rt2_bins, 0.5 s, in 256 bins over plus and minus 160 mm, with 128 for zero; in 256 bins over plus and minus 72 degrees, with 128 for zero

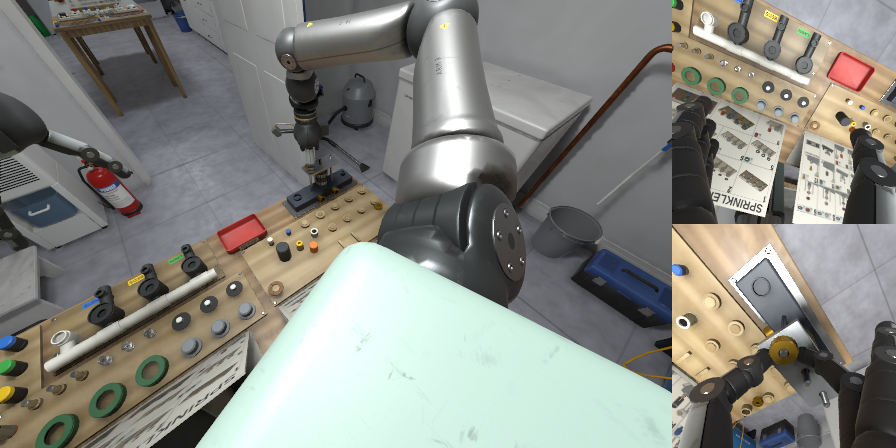R 486 -539 138, -1 0 -100, 64 -77 0, 19, tips 0 -19 145, 23 89 140, 0 18 146, -23 88 141. L 555 -68 363, 0 0 -100, 0 -100 0, 126, tips 0 76 145, 23 -74 147, 0 -74 147, -23 -74 147. Camera 92 -69 620, 33 -52 -79, -84 -54 0

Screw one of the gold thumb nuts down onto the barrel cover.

0 128 128 128 128 128 128 190 128 120 128 128 133 124 128 136 128 128 132 125 128 128 128 128 128 128 0 128 128 128 128 128 128 128 128 128 128 128 128
